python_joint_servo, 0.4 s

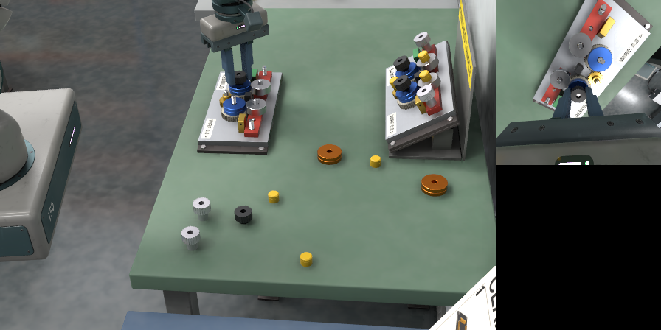R joints -49 35 -19 110 18 37 80, 457 267 58, 0 0 -100, -88 -48 0, 24. Torso joints 576. Base. Camera 502 -984 790, -3 80 -60, 100 -2 -7
arm.servo_j([-0.851, 0.609, -0.329, 1.927, 0.310, 0.654, 1.400])
arm.gripper.move(0.024)
torso.move(0.576)
base.move(0.000, 0.000, 0.000)

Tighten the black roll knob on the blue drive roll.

arm.servo_j([-0.906, 0.620, -0.400, 1.927, 0.376, 0.665, 1.621])
arm.gripper.move(0.014)
